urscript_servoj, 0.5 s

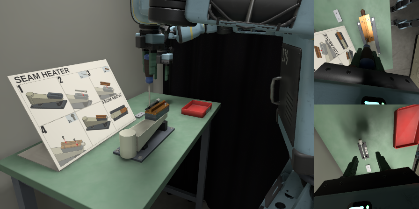R joints 103 36 -111 60 -77 78 -62, 578 -337 1009, -1 0 -100, -99 10 1, 52. L joints 103 6 -89 69 -85 93 -61, 501 -6 1107, 1 -1 -100, -82 57 -1, 29. Torso joints 519. Base. Camera 206 681 1239, 34 -88 -33, -93 -36 1
servoj([1.7914, 0.6196, -1.9338, 1.0395, -1.3370, 1.3585, -1.0879]) # right
rq_move(134) # right
servoj([1.7958, 0.1033, -1.5594, 1.2088, -1.4913, 1.6160, -1.0711]) # left
rq_move(187) # left
set_torso([0.519])
set_base([0.000, 0.000, 0.0000])

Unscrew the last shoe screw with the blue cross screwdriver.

servoj([1.7948, 0.6209, -1.9331, 1.0409, -1.3376, 1.3592, -1.0876]) # right
servoj([1.8066, 0.1031, -1.5836, 1.2207, -1.4761, 1.6059, 0.0860]) # left
rq_move(255) # left
